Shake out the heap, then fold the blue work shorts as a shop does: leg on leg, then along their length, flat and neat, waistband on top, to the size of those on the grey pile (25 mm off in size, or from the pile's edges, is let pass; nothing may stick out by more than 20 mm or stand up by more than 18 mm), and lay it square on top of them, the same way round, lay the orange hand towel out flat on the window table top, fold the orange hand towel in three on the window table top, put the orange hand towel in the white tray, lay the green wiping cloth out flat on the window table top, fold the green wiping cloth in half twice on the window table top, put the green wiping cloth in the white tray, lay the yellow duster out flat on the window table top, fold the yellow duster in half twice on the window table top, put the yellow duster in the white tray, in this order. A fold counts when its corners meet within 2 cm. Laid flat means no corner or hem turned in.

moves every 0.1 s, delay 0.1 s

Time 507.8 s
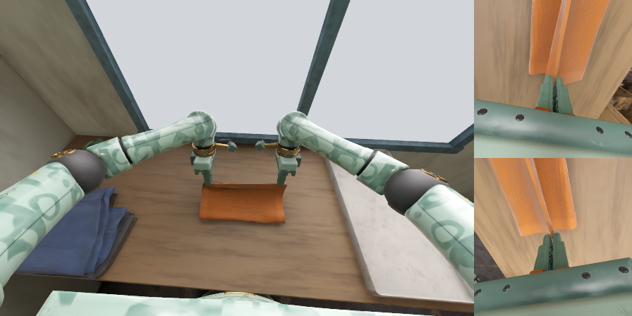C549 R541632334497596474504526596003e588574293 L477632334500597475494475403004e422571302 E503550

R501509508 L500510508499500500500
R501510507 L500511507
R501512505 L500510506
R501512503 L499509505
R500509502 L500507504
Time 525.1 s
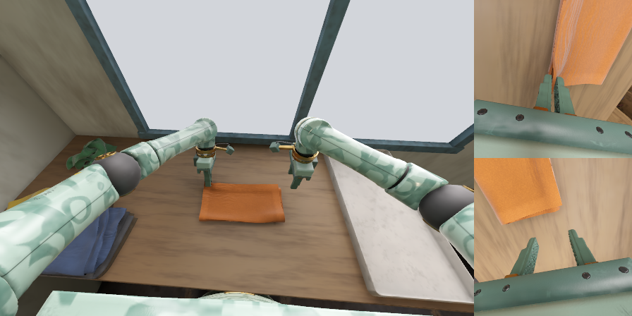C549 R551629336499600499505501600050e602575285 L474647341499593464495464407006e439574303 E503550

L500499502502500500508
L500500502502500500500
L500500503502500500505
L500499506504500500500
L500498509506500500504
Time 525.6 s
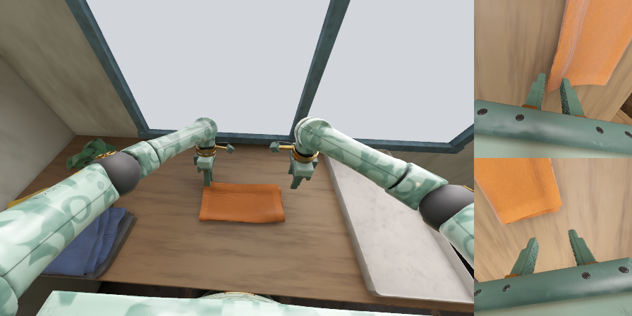C549 R551629336499600499505501600050e602575285 L474647343499594467495467406025e439574303 E503550

L500498512506500500500
L501496512507500499500
L501490508507500499500
L500484502507500500500
L500482495506500500500
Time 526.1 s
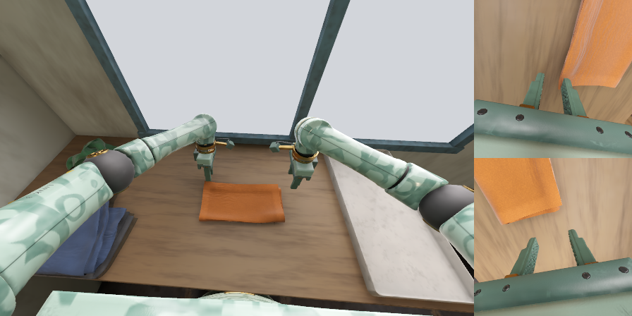C549 R551629336499600499505501600050e602575285 L474644349500598479495479402029e436573303 E503550

L500483488506500499492
L500486477505500499500
L501489467504500500494
L501493461504500500500
R500499499 L501496460504500499497
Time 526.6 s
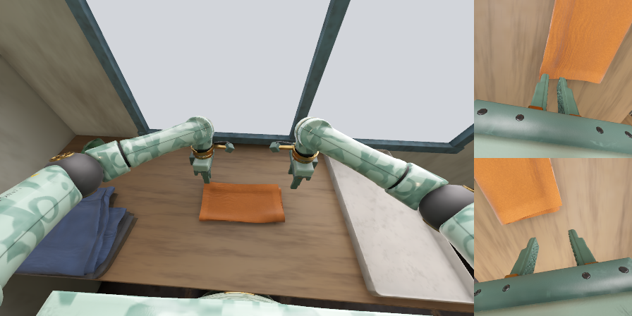C549 R551629336499600499505501600050e602575285 L475636338500599490494490401015e421572301 E503550

L501503460504500499500
L500509462504500500497
L501512463503500500500
L502511466503500500500
L501510472503500500500
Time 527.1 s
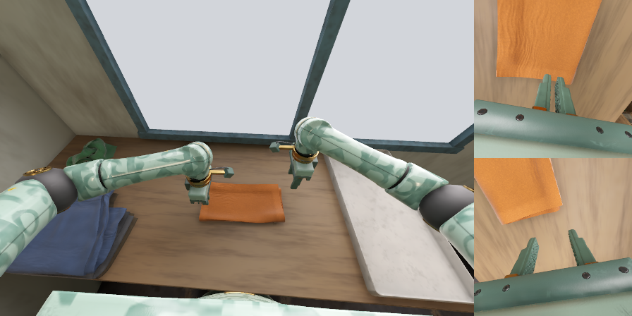C549 R551629335499600499505501600050e602575285 L476639318501600498495498400009e409575294 E503550

L501507480502500500500
L501504490
L501501496500500500500
hold
hold
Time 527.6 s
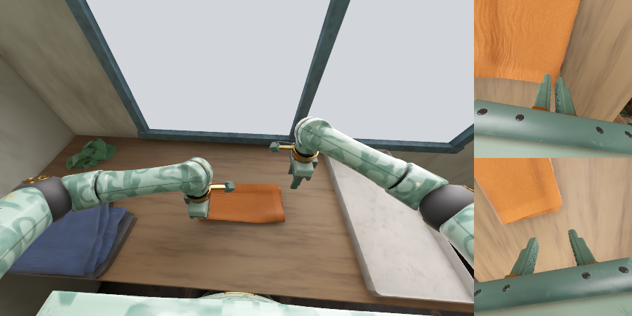C549 R551629335499600499505501600050e602575285 L476642311501600501495501400009e407578290 E503550

L500502501
L500505501
L500509500
L501511500
L501510499
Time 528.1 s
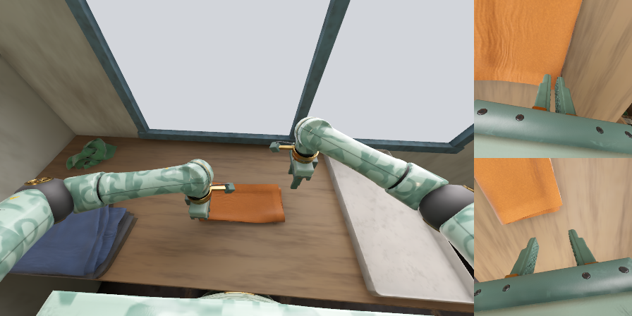C549 R551629335499600499505501600050e602575285 L476645311501600501495501400009e408579290 E503550

L500507498
L500505497
L500504496
L500504495
L500504495
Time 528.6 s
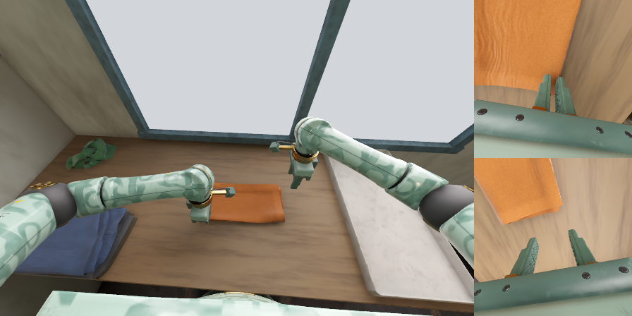C549 R551629335499600499505501600050e602575285 L477648310501600501495501400009e409581289 E503550

L499504496
L499504496
L499504495
L500503496500500500497
L500503497
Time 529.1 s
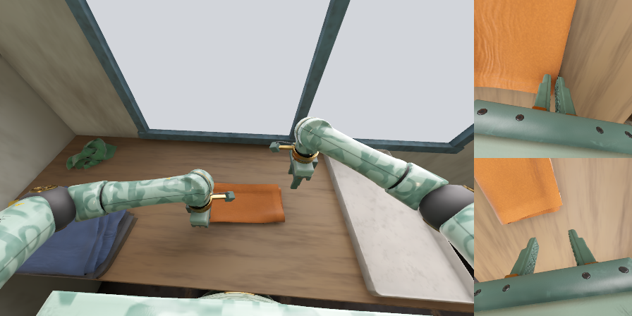C549 R551629335499600499505501600050e602575285 L476651308501600501495501400009e408582288 E503550

L500503498
L500502498500500500507
hold
hold
hold
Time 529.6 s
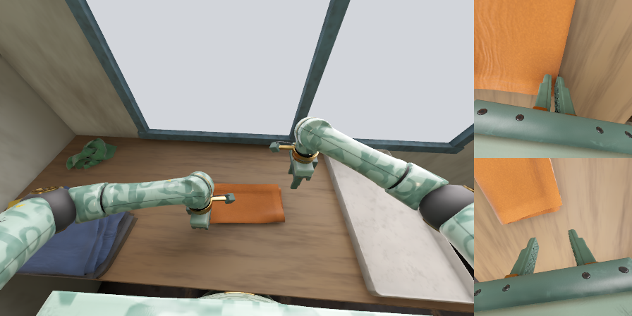C549 R551629335499600499505501600050e602575285 L476651307501600501495501400008e408583287 E503550

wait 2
L499496500
L499491501
L499485501e497496501
L498480503500500500513
L496478511499500500500
L495477520499500500521
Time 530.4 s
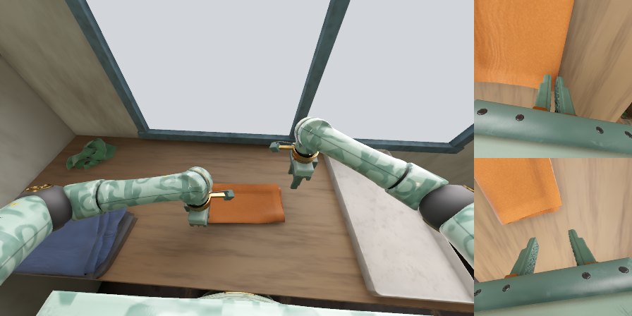C549 R551629335499600499505501600050e602575285 L476646308501600501495501400015e407581288 E503550

L494478525498500500500
L493480528497500500511
L493486531497500500500
L494492534498500500508
L495495536497500501500
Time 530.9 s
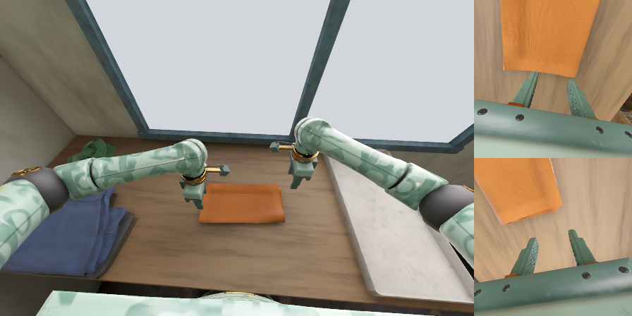C549 R551629335499600499505501600050e602575285 L472635321501600497495497400047e407573293 E503550

L495495536497500501505
L496496530498500500500
L497498521
L499500510
hold
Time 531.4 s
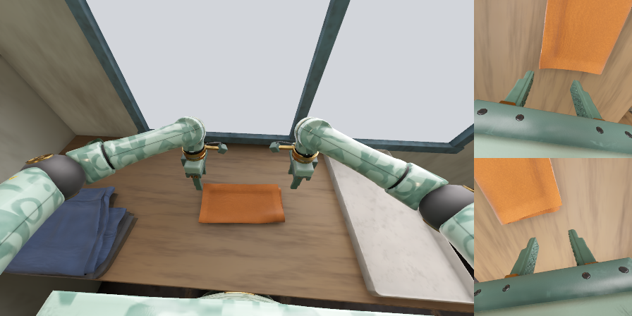C549 R551629335499600499505501600050e602575285 L470634338500600492495492400060e413571298 E503550

hold
hold
hold
hold
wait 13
R495503500498500500500 L503502500498500500503
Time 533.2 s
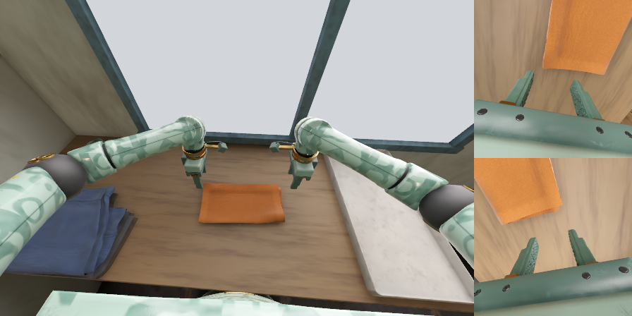C549 R551629335499600499505501600050e602575285 L470634339500600493495493400060e414571299 E503550

R490507501496500500500 L506505500497500500495
R484513503493500501500 L509509500496500500500
R480518504491500501500 L512512501494500501490
R479521505491500500500 L514513501493500501500
R480521506491500500500 L514512502494500500500
